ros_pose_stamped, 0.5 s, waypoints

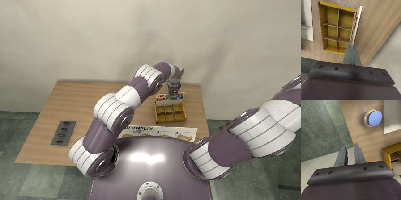R 207 -413 160, 0 0 -100, 16 99 0, 24. L 479 -124 188, 0 0 -100, 99 13 0, 2. Base. Camera 10 -1 909, 51 2 -86, 3 -100 0
right_pose: {position: {x: 0.2073, y: -0.4127, z: 0.1603}, orientation: {x: 0.079, y: 0.997, z: 0.000, w: 0.000}}
right_gripper: {position: 0.0244}
left_pose: {position: {x: 0.4793, y: -0.1239, z: 0.1877}, orientation: {x: -0.661, y: -0.750, z: -0.001, w: 0.001}}
left_gripper: {position: 0.0019}
base: {forward: 0.0000, left: 0.0000, turn_left: 0.000}

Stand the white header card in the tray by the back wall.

right_pose: {position: {x: 0.2071, y: -0.4120, z: 0.1608}, orientation: {x: 0.073, y: 0.997, z: -0.001, w: 0.004}}
left_pose: {position: {x: 0.4793, y: -0.1239, z: 0.1757}, orientation: {x: -0.666, y: -0.746, z: -0.002, w: -0.001}}
left_gripper: {position: 0.0029}
base: {forward: 0.0000, left: 0.0005, turn_left: 0.000}
